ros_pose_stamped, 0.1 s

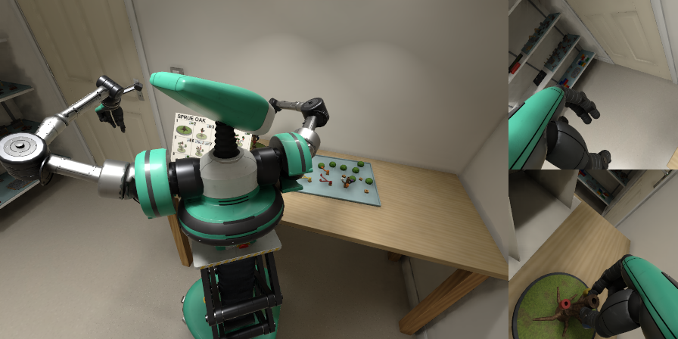R 626 -263 115, 0 0 -100, 54 84 0, 5, tips 17 33 124, 16 61 125, 7 45 63, -10 43 56, -22 42 51. L 475 368 331, 0 1 -100, -85 -53 0, 45, tips 15 -16 124, 24 -76 125, 6 -77 125, -10 -40 66, -21 -39 59. Base. Camera -513 91 835, 74 -23 -63, -28 -96 3
right_pose: {position: {x: 0.6256, y: -0.2632, z: 0.1148}, orientation: {x: -0.283, y: -0.959, z: 0.001, w: 0.000}}
right_gripper: {position: 0.0051}
right_thumb: {thumb_x: 0.0167, thumb_y: 0.0330, thumb_z: 0.1241}
right_index: {index_x: 0.0155, index_y: 0.0608, index_z: 0.1249}
right_middle: {middle_x: 0.0068, middle_y: 0.0454, middle_z: 0.0628}
right_ring: {ring_x: -0.0100, ring_y: 0.0432, ring_z: 0.0561}
right_little: {little_x: -0.0220, little_y: 0.0418, little_z: 0.0508}
left_pose: {position: {x: 0.4750, y: 0.3682, z: 0.3310}, orientation: {x: -0.875, y: 0.485, z: 0.002, w: 0.002}}
left_gripper: {position: 0.0454}
left_thumb: {thumb_x: 0.0153, thumb_y: -0.0164, thumb_z: 0.1241}
left_index: {index_x: 0.0238, index_y: -0.0764, index_z: 0.1250}
left_middle: {middle_x: 0.0063, middle_y: -0.0770, middle_z: 0.1251}
left_ring: {ring_x: -0.0102, ring_y: -0.0403, ring_z: 0.0660}
left_little: {little_x: -0.0212, little_y: -0.0387, little_z: 0.0593}
base: {forward: 0.0000, left: 0.0000, turn_left: 0.000}

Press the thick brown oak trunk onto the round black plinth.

right_pose: {position: {x: 0.6265, y: -0.2624, z: 0.1113}, orientation: {x: -0.258, y: -0.966, z: -0.003, w: -0.002}}
right_gripper: {position: 0.0000}
right_thumb: {thumb_x: 0.0172, thumb_y: 0.0433, thumb_z: 0.1210}
right_index: {index_x: 0.0170, index_y: 0.0504, index_z: 0.1214}
right_middle: {middle_x: 0.0067, middle_y: 0.0446, middle_z: 0.0635}
right_ring: {ring_x: -0.0101, ring_y: 0.0434, ring_z: 0.0560}
right_little: {little_x: -0.0216, little_y: 0.0418, little_z: 0.0507}
left_pose: {position: {x: 0.4751, y: 0.3685, z: 0.3310}, orientation: {x: -0.875, y: 0.485, z: 0.002, w: 0.002}}
left_gripper: {position: 0.0455}
left_thumb: {thumb_x: 0.0153, thumb_y: -0.0159, thumb_z: 0.1238}
left_index: {index_x: 0.0238, index_y: -0.0761, index_z: 0.1250}
left_ring: {ring_x: -0.0102, ring_y: -0.0403, ring_z: 0.0661}
left_little: {little_x: -0.0209, little_y: -0.0388, little_z: 0.0593}
base: {forward: 0.0001, left: -0.0001, turn_left: 0.000}
